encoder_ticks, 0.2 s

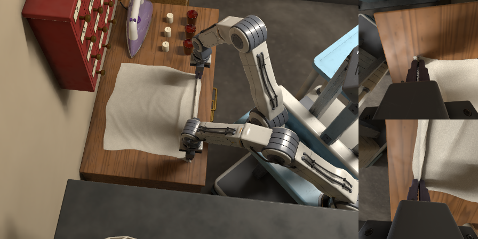R joints 90 27 122 0 32 -135, 277 -548 13, 0 0 -100, 71 -70 0, 3. L joints -61 51 72 0 57 106, 541 -291 13, 0 0 -100, 71 -71 0, 3. Torso joints 730. Camera 926 70 1440, -29 -32 -90, -78 63 2
3075,2352,3431,2044,2408,509,3,1350,2632,2864,2045,2694,3258,3,730

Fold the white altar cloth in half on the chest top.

3073,2347,3430,2044,2416,512,0,1352,2626,2873,2046,2686,3255,0,730
